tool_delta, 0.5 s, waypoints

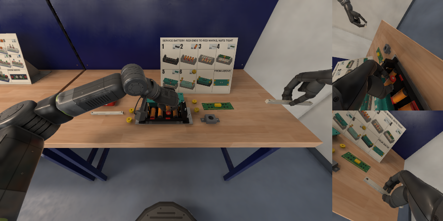R 452 261 311, 0 100 0, 0 0 100, 7, tips 14 34 124, 23 56 125, 6 55 125, -10 43 56, -22 42 51. L 9 352 356, -1 92 40, -100 0 -2, 6, tips 15 -32 124, 16 -61 125, 7 -45 62, -10 -42 56, -22 -42 51. Base. Head 0 36. Camera 413, 0 71 70, 100 0 0

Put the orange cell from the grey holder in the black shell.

R500500500501500500493t500518493i499493498m499489494r500500500l501500500 L505502511500497501494t504469486i506532484m500500500r500500501l501501501 B501501500
